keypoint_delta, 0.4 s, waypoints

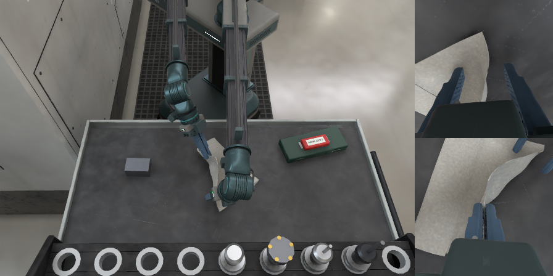R 3 941 559, 38 81 -45, -64 -13 -76, 2. L 36 972 422, -19 93 30, -96 -11 -27, 50. Camera 996, 0 83 55, 100 0 0

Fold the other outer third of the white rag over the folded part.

R500500500497499497503500503 L499501502549506513460496485
